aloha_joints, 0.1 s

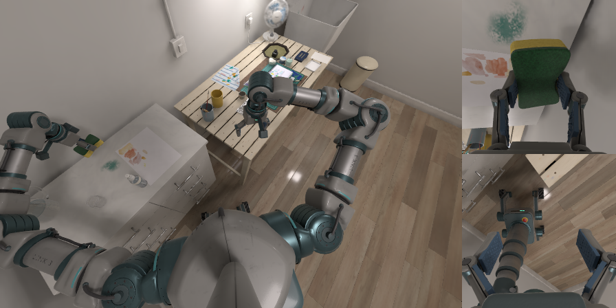R joints 115 47 -90 115 -70 98 -111, 415 -181 1062, 0 0 -100, 0 -100 0, 96. L joints 107 64 -97 72 89 -84 -34, 575 529 986, 21 5 -98, 65 74 18, 51. Torso joints 309. Base. Head -14 64. Camera 92 -13 1591, 42 -11 -90, -25 -97 0
[1.862, 1.119, -1.699, 1.258, 1.557, -1.462, -0.601, 0.53, 2.009, 0.827, -1.563, 2.012, -1.228, 1.711, -1.931, 1.00, 0.309, 0.000, 0.000, 0.000, -0.249, 1.122]

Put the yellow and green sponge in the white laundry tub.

[1.968, 1.127, -1.731, 1.388, 1.582, -1.542, -0.485, 0.51, 2.011, 0.827, -1.562, 2.011, -1.227, 1.713, -1.932, 1.00, 0.308, 0.000, 0.000, 0.000, -0.249, 1.122]
